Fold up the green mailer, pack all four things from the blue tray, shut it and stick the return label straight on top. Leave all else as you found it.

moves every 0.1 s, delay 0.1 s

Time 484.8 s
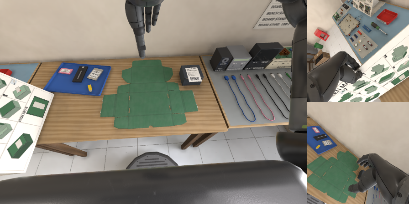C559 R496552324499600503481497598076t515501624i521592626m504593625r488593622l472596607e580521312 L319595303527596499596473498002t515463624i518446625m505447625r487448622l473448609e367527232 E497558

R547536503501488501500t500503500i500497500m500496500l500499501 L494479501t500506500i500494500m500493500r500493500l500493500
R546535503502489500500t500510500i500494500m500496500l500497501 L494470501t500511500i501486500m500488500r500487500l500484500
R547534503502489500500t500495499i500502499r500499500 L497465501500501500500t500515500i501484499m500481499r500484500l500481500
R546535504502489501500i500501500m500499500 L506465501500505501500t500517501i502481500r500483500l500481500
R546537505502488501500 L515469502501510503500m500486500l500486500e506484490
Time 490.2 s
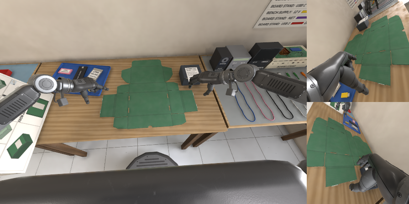C559 R560633347488599507416486552070t515504624i521590626m504588625r488590622l473588609e629566273 L430633340509599509422513438072t515512623i516394624m506456574r490460566l479461560e372583252 E497558

Rt500488500i496513499m501459469r501463482l503469497 Ll500500499
Rt500486499i495512498m502463455r502455458l506450477
Ri497507498m502480462r502471453l505460456
Rm501495480r501489469l502483458
Rl500500476
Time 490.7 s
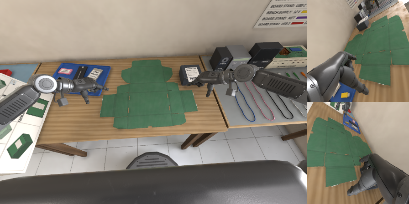C559 R560633347488599507416486552070t515489623i515603625m506544576r490541572l479537570e629566273 L430633340509599509422513438072t515512623i516394624m506456574r490460566l479461560e372583252 E497558

Rt500499500r500500497l500501493
Ri500503499m500500499r500500498l501500498
Rt500505501i500499500r500500496l500501497 Lt501499500i500501500
R498510500t500512502i500493501 L499510500t500494502i499506502
R497524500t500513501i500488501 L498525500t500489501i499511501
R497536500500499500500t500511499 L498538499499500500500t500486500i500515498
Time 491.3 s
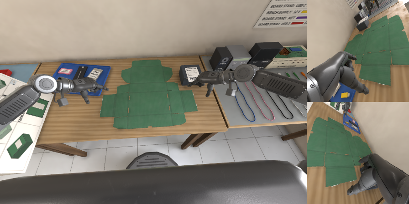C559 R559637347488599507416486552056t515498625i515594627m506544574r490540566l478539560e629567274 L430637340510599509422513438063t515506625i515401626m506456574r490460566l479461560e372584252 E497558

R498539500t500510493i500496498e492515508 L498540499t500489498i500512496
R499529500t500511486i500494490 L499529500t500491493i500510489
R500513500t501510484i500490484 Lt500489486i501511485
Rt501507490i501490484 Lt501490485i501510487
Rt500505494i500497492 L500499499t500495491i500503493
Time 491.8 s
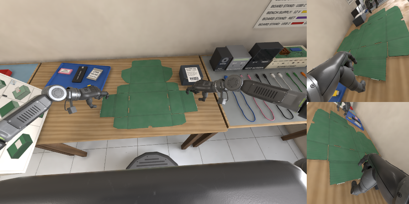C559 R559649347487599507415486551033t516514610i516580613m506544574r490540566l478539560e626572276 L429650340510599508423512438034t516488614i516421611m506456574r490460566l479461560e375589252 E497558

R500499499t500503498i500497497 L500499499t500495495i500502498
Rt500503499i500496498l501500499 Lm500500499r500500499
Rt500499500i500500499l501500500 Lt500500499i500501500m501500500r499500500
Rt500500499i500499500 Lt500500499
R500498499t500500499 L501499499t500499500
Rt500501500 Lm499500500
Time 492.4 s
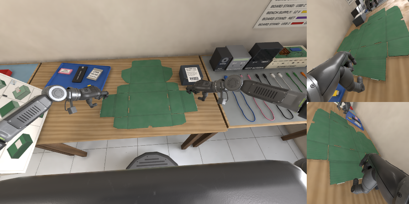C559 R559649347487599507415486551027t516518606i516576608m506544574r490540566l479539560e626572276 L429649339509599508422512438027t516483606i516424607m507456574r489460566l479461559e375589252 E497558

Lm499500500r501500500
hold
hold
R500512500 L500511501
R500524500 L501522502
R499528501 L502525501
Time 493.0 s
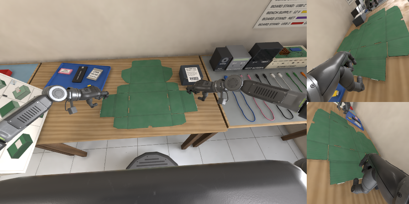C559 R559652347487599507415486551026t516519606i516575608m506544574r490540566l479539560e625575277 L430652340509599508422512438026t516482607i516424607m506457574r490460566l479461559e376592253 E497558

R500521502 L502519501
R500512501 L501510500
R500504500
R497502499 L502500500t501500500
R495502499 L505500501
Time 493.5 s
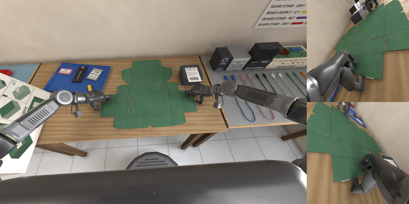C559 R559659348488599507415486551026t516519606i516575608m506544574r490540566l479539560e623578278 L430659340509599508422512438026t515481606i516424607m506457574r490460566l479461559e378594253 E497558

R493502499t500499501 L507500501
R492502498 L507500501t501500500
Rt502500500
R494502499500500501500
Rt504502500 Lt503498499
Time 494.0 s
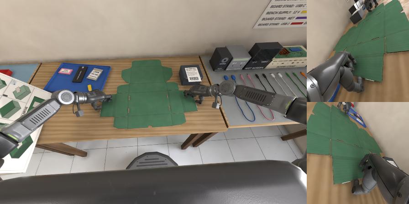C559 R557659348488599507415486551028t514517607i516575608m506544574r490540566l479539560e623578279 L432659341509599508422512438028t514483607i516424607m506457574r490460566l479461559e379595254 E497558

hold
Rt505503500 Lt504497499
R494501499t505503499 L505498501
R493498499 L506496501t505497499
R493495499t506504499 L506493501
R492491499 L507490501t505496498
R491488498 L508487500t506496498
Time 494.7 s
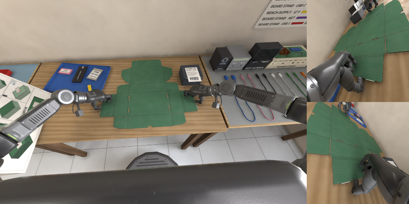C559 R557658348489599507415486551029t514516608i516575608m506544574r490540566l479539560e624577278 L432657340509599508422511438028t514484608i516424607m506457574r490460566l479461559e378594253 E497558

R490487496t507506497 L510486498t506495497e496494501
R489487492e503490501 L512486494e495493499
R488486486t507507496 L514487489e494492495
R486486480t508507496 L516487483500499498500t507495497
R485487474 L518488477t508495498
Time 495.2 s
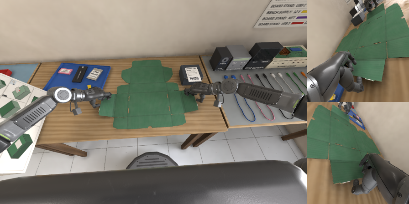C559 R556651345489599508415486551027t514518607i516575608m506544574r490540566l479539560e626572276 L433651339508599509422512438026t513482606i516424607m506457574r490460566l479461559e375589252 E497558

R483489473 L520490476t509496498
R482492476t509503498 L522493478t510498499
R482495480 L521496482
R483497483t509498501 L519499485t510502501
R491495487t507496502 L511498488
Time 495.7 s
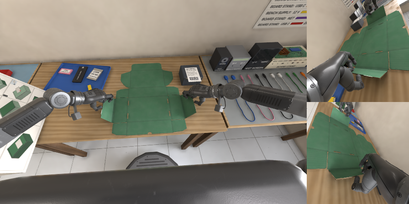C559 R550645336488599508415485551020t518525603i516575608m506544574r490540566l479539560e629568274 L440644330509599509423513438021t517476604i516424607m506457574r490460566l479461559e372586249 E497558

R502490492t506495503 L499492492t506505502
R508489497t503495503 L491490496t503505502
R507490500t497497502 Lt497503502
Rt494498501 Lt493501501
Rt494499500 L500499500
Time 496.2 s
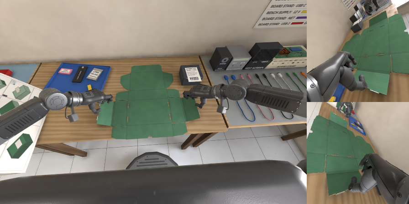C559 R551640333488599507415486551026t521519607i516575608m506544574r490540566l479539560e631566271 L440640328510599508423513438026t522482606i516424607m506457574r490460566l479461559e371583247 E497558

Rt496500500 Lt496500500
hold
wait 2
L499500500
hold
hold
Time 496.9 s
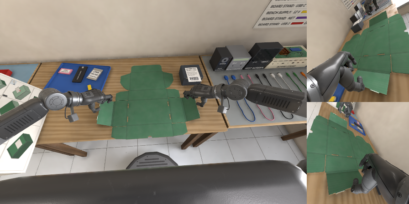C559 R551640333487599507415486551026t516518607i516575608m506544574r490540566l479539560e631566271 L439640328510599508423513438026t516482606i516424607m506457574r490460566l479461559e370582247 E497558

hold
R494502520 L502501520
R488504539 L504503540
R484505551e477512538 L505505553
R485507549500501500500 L505507552
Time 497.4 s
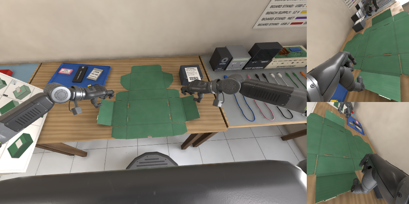C559 R547642345487599507415486551026t516518607i516575608m506544574r490540566l479539560e625569280 L440641340510599508423513438026t516482606i516424607m506457574r490460566l479461559e376589256 E497558

R484511542500502500500 L508511543501499501500
R482516533501503500500 L512515533501498501500
R481520526501504500500 L515519525501496500500
R482520521501504500500 L515519521501496500500
R488514513 L510513513
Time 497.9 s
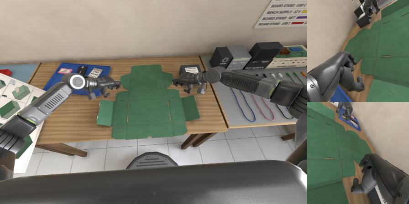C559 R538651363487599507418486556026t516518607i516575608m506544574r490540566l479539560e613577293 L447650358510599509425513435026t516482606i516424607m506457574r490460566l479461559e388598268 E497558

hold
hold
hold
hold
hold
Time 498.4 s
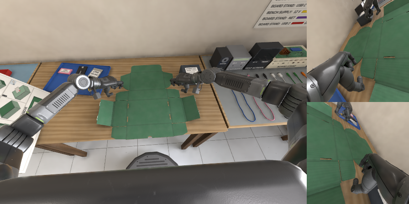C559 R537652363488599508418485556026t516518607i516575608m506544574r490540566l479539560e611578294 L447651358509599509426513434026t516482606i516424607m506457574r490460566l479461559e389598270 E497558

R499508499 L501509499
R498516497 L502517498
R499519496 L502521498
R500514497500501499500 L501516499
R498509498 L503509499
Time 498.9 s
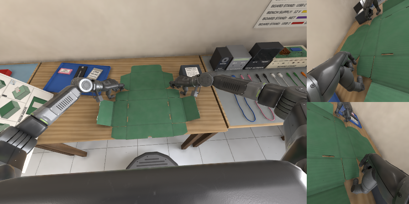C559 R537659363488599508419486557026t516518606i516575608m506544574r490540566l479539560e609581294 L448659358509599509426513434026t516481606i516424607m506457574r490460566l479461559e391601269 E497558

R495503499 L505503499
R493502499e496499504 L507501499
R492501498e497498504 L508501499
R492498498e498498503 L508498500t502500500
R493495499t503501500e500498501 L507495500
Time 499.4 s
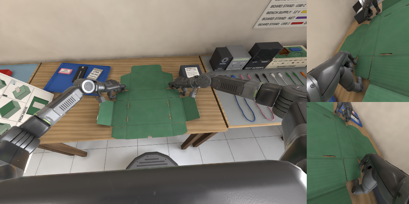C559 R536658363489599508419487557028t513517607i516575608m506544574r490540566l479539560e608580296 L449658358508599509426512434028t513483607i516424607m506457574r490460566l479461559e392602270 E497558

R494492499e501496501 L507491500t505498499
R494488498t505503499e501494502 L508488499
R492485496t506504498e502492502 L509485498t506496498
R490483496t507504497e501492503 L511484497
R487483495t508505497e501492503 L514482497t507495497
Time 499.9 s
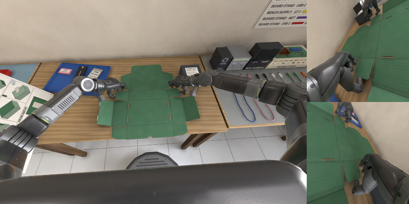C559 R535653362490599508419487556029t512516608i516575608m506544574r490540566l479539560e610577295 L450653358508599509425512435028t513484607i516424607m506457574r490460566l479461559e391600270 E497558

R484482494t508505497e499493504 L517481496
R478482492t509505497e498492505 L522481495t508495497
R473483490 L528483495t509496498
R467487491t510503499 L533487496
R465494492t510499500 L536493497
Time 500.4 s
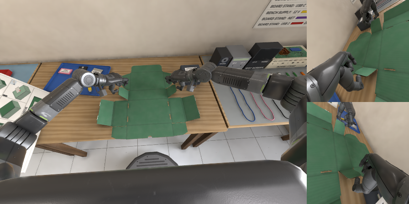C559 R525642361488599508419486556021t518524604i516575608m506544574r490540566l479539560e609573298 L461642358509599510425513435021t518476603i516424607m506457574r490460566l479461559e392599274 E497558

R465501494t507497501 L536501499t506503502
R466508493t505495502 L536507499t505505502e518508512
R467515493500500500500t502493503 L533514499t502507503
R469515497t501496502 L530515502t500505502
R474520498t500497501 L526520501t499504502
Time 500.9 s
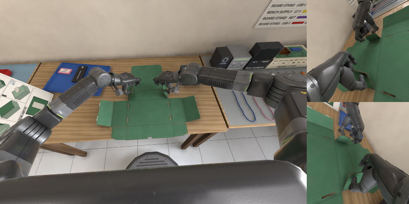C559 R510646358489599507418486556026t523518606i516575608m506544574r490540566l479539560e599578303 L476646358509599509426513434026t522482606i516424607m506457574r490460566l479461559e401602279 E497558

R479522498t499498501 L523523500t498502501
R487515499t498499501 L514516499t497501501
R497504499t496500500 L504504499t496500500
R508491500t495500500 L491490498t496499500
R517482500t494501500 L482481497t496499500
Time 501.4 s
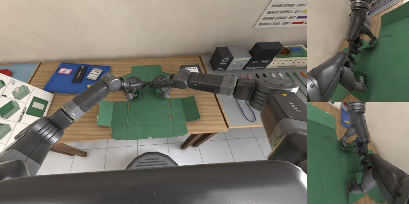C559 R505651358488599508419486556028t519517607i516575608m506544574r490540566l479539560e595582304 L481651358509599509426513434028t518484607i516424607m506457574r490460566l479461559e405605279 E497558

R524479501t496501500e520482495 L475479497
R527482501t497501500e520481494 L473482498
R528485501t500501500e520484492 L473485498t500499499
R526484500e519485492 L475483498t501499499
R516477495 L484476495
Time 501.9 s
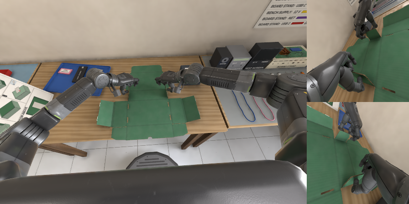C559 R518643359488599508419486556026t515518607i516575608m506544574r490540566l479539560e605574300 L468643357509599509426513434027t516482607i516424607m506457574r490460566l479461559e396600276 E497558

R505469491 L495469492
R500475492 L501477493
L501490496
L500498499
hold
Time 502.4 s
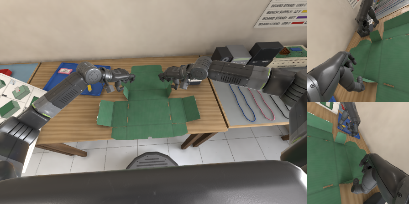C559 R520634357488599508419486556026t516518607i516575608m506544574r490540566l479539560e609570299 L467634355509599509426513434026t516482606i516424607m506457574r490460566l479461559e393597276 E497558

hold
hold
L500499498
R500498498 L500499497
hold
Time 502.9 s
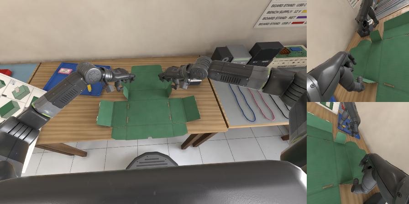C559 R520634356488599508419486556026t516518607i516575608m506544574r490540566l479539560e609570299 L467634355509599509426513434026t516482606i516424607m506457574r490460566l479461559e392597276 E497558

hold
hold
B499500500
B490500500
B476499501
B463499501
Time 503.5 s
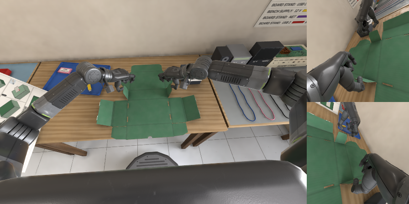C559 R520635355488599507419486556026t516518607i516575608m506544574r490540566l479539560e609570296 L467635353509599508426513434026t516482606i516424607m506457574r490460566l479461559e393597272 E497558

L501495493 B459499501
B465500501
R499501502 B480500501
hold
hold
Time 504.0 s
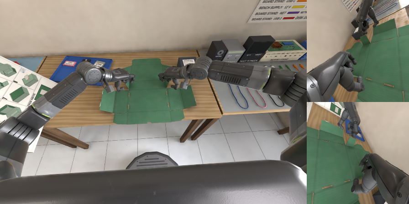C559 R519633358488599509419486556026t516518607i516575608m506544574r490540566l479539560e608570302 L467633356509599510426513434026t516482606i516424607m506457574r490460566l479461559e393597279 E497558

hold
hold
hold
hold
hold
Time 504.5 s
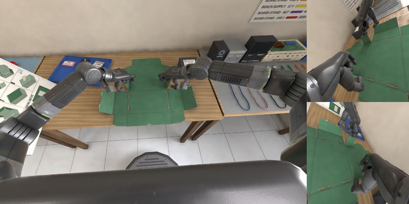C559 R519634356488599508419486556026t516518607i516575608m506544574r490540566l479539560e609570299 L467634355509599509426513434026t516482606i516424607m506457574r490460566l479461559e392597276 E497558

hold
hold
hold
R495501479503498504500 L506500500499507501500t500501500i500498500
R490503459505496508500 L511501502498514503500t499507506i499493506
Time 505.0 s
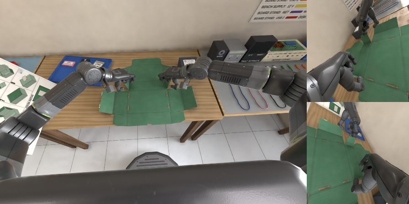C559 R519634354487599509418484555026t516518607i516575608m506544574r490540566l479539560e610570298 L467634355509599508424512436027t516482606i516424607m506457574r490460566l479461559e393597276 E497558

R487506447506496510500 L515501503498518504500t499511513i499490513
R486507449506496510500 L515501503498518504500t499510512
R487511449506496510500 L515503502498518504500i500496506
R490515450505497508500 L516506501498518504500t498501502
R493518449504498507500 L518512496498518504500t500500501i500499501
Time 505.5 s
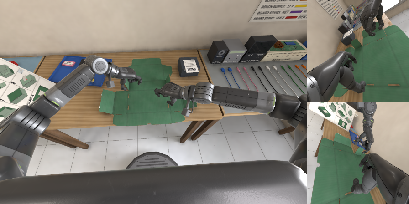C559 R512639329470594517419466548026t516518607i516575608m506544574r490540566l479539560e617584283 L475636356504600503407504463044t515494620i515413620m506457574r490460566l479461559e402595287 E497558

R494518450504498507500 L520517491499517505500
R495519452504498506500 L518522489499515504500
R494521455504498506500 L515526491499512504500
R495524469502499504500 L509530494499507502500
R497527484501500502500 L504531497500503501500
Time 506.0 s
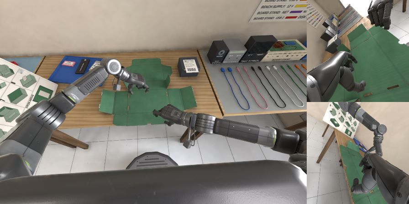C559 R509649308460589522422455543026t516518607i516575608m506544574r490540566l479539560e618599263 L483648352497600500401497485044t515493620i515412621m506457574r490460566l479461559e411598291 E497558

R499529497 L500526499
R499529501 L499520500
R499519501 L499515500
R499508500 L498517499t499500500
R500501501 L498518499
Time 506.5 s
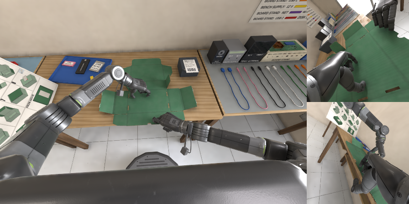C559 R508660308460589522422454543026t516518607i516575608m506544574r490540566l479539560e615604260 L483655353498600501401498486044t515494620i516414621m506457574r490460566l479461559e413600291 E497558

hold
Li499498501
Lt499498500i499497501
hold
Li498496501
hold
R500500504 Lt499497500i498495502
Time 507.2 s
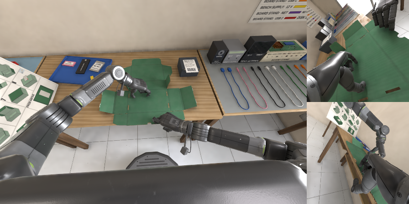C559 R508660308460589522422454543026t516518607i516575608m506544574r490540566l479539560e615604261 L484655353498600502401498486044t515495620i516415620m506457574r490460566l479461559e414600292 E497558

R499501505
hold
Li498494501
hold
Lt499497499
R500500503 Lt498497499i497493500
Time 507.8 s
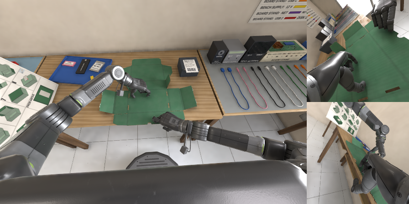C559 R508661309460589522422454543026t516518607i516575608m506544574r490540566l479539560e615604262 L484655354499600502401499486044t515494620i515414621m506457574r490460566l479461559e414601292 E497558

R500499511
R499498519 L498518499
R498495521 Lt499497500
R498491516 Li498494501
R499485511
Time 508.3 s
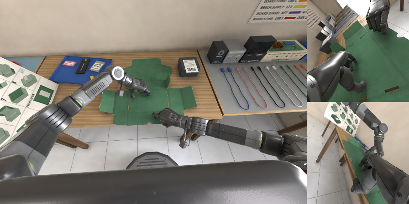C559 R508659315460589522422454543027t517518607i516575608m506544574r490540566l479539560e614602268 L483655353499600502401499486043t515493619i515413621m506457574r490460566l479461559e413601291 E497558

R499479510 Lt499497500
R498473516t499501499
R497471522500499501500t498502499 Lt499496499
R497472528 Li500495501
R497477533t496503498
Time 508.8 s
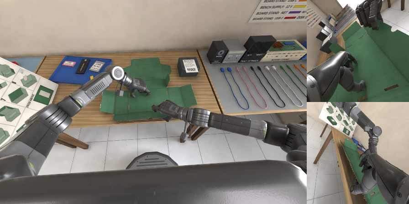C559 R507647322459589522422454543028t519516607i516575608m506544574r490540566l479539560e616595275 L483655354499600502401499486042t514492619i513412621m506457574r490460566l479461559e413601291 E497558

R497485537t496504498 Lt499497500i502495502
R497491539
R497501539 Lt498498500i502497502
R498508538 Li503497501
R499508527
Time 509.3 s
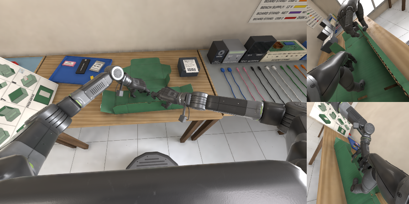C559 R506645339459589522422454543026t518519606i516575608m506544574r490540566l479539560e612587289 L483655354500600502401500485042t515490619i514411621m506457574r490460566l479461559e413601291 E497558

R500503513 Lt498499500i503498501
R503497492
R507492475t497500500
R511489468 Lt497500500i502499501
R515487469 Li503500501
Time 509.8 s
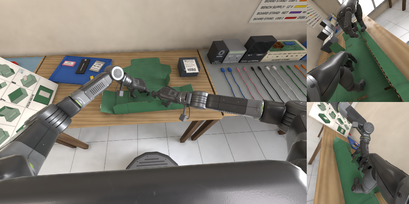C559 R508642333459589522422454543025t515520606i516575608m506544574r490540566l479539560e615588284 L483655354500600502401500485042t515491619i514411621m506457574r490460566l479461559e413601290 E497558

R523479477t499499501
R529471486t500499501
R522476494 Li503500501
Rt501499500
R501499501t502499500
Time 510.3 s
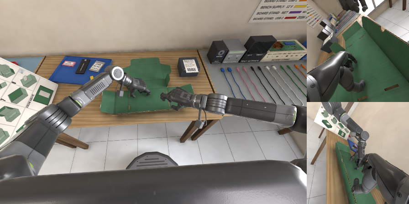C559 R518633326459589522422454543026t515519606i516575608m506544574r490540566l479539560e625578276 L483655354499600502401500485042t515492619i514412621m506457574r490460566l479461559e413601291 E497558

Li503500502
Li503501502
R496506499
R489516494499498500500
R483523493499497499500 Lt497498500
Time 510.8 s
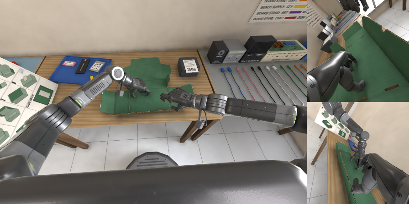C559 R516635324459589521422454542027t516518606i516575608m506544574r490540566l479539560e624580276 L483655354499600502401500485042t515492619i515412621m506457574r490460566l479461559e413601290 E497558

R482524499500497499500
R483519508
R486512519 Li504501501
R489505527
R493501534
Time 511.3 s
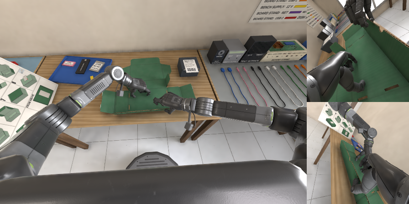C559 R509643329459589520420454540027t517518606i516575608m506544574r490540566l479539560e616587283 L483655354499600502401500484042t515491619i515412621m506457574r490460566l479461559e413601290 E497558

R496502537t499501500 Li504502502
R496507538t498501500
R497510531 Lt497498500
R498506518t497501500 Li503502502
R501500501t496501500
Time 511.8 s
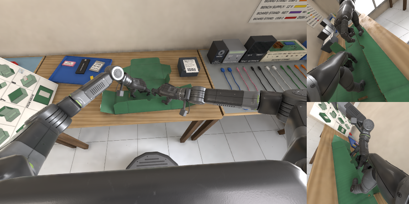C559 R507646343459589520420455540027t519518606i516575608m506544574r490540566l479539560e610582294 L483655354500600502401500484042t515491619i515412621m506457574r490460566l479461559e413601290 E497558

R504493484
R508489472t496501500 Li503503501
R513487467
R519482473t498499500
R527472481t499499500
